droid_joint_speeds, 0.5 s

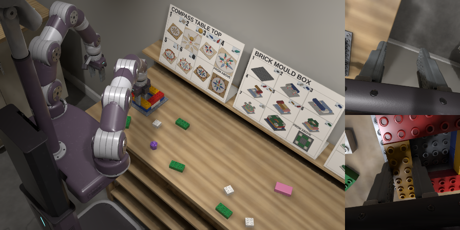R joints -36 63 18 53 0 46 123, 483 115 46, 0 0 -100, 100 4 0, 30. L joints 22 20 35 98 0 27 -11, 392 321 132, 0 0 -100, -19 98 0, 48. Torso joints 806. Base. Camera -408 -893 1448, 49 44 -75, 68 -73 2

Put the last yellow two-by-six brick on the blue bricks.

[0.00, 0.02, 0.00, -0.01, 0.00, 0.00, 0.00, 1.00, 0.00, 0.00, 0.00, 0.00, 0.00, 0.00, 0.00, 0.48, -0.001, 0.000, 0.000, 0.000]
